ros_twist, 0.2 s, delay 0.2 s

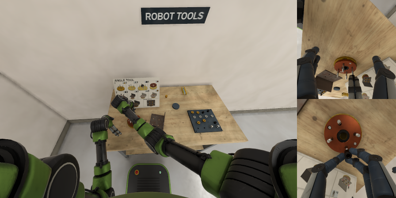R 539 159 88, -5 4 -100, -66 75 6, 2, tips 0 -11 144, 12 15 147, -12 3 145. L 427 263 97, 13 -22 -97, 86 50 0, 126, tips 0 75 145, 12 -74 147, -12 -74 147. Base. Head 0 52. Camera 109 2 846, 62 0 -79, 0 -100 0

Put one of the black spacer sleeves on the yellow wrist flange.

right_twist: {linear: {x: 0.001, y: -0.003, z: -0.019}, angular: {x: 0.00, y: 0.00, z: 0.00}}
right_gripper: {position: 0.000}
right_thumb: {thumb_x: 0.000, thumb_y: 0.000, thumb_z: 0.000}
right_index: {index_x: 0.000, index_y: 0.000, index_z: 0.000}
right_middle: {middle_x: 0.000, middle_y: 0.000, middle_z: 0.000}
left_twist: {linear: {x: 0.000, y: 0.000, z: 0.000}, angular: {x: 0.00, y: 0.00, z: 0.00}}
left_gripper: {position: 0.126}
left_thumb: {thumb_x: 0.000, thumb_y: 0.000, thumb_z: 0.000}
left_index: {index_x: 0.000, index_y: 0.000, index_z: 0.000}
left_middle: {middle_x: 0.000, middle_y: 0.000, middle_z: 0.000}
cmd_vel: {linear: {x: 0.000, y: 0.000}, angular: {z: 0.00}}
head: {pan: 0.00, tilt: 0.00}
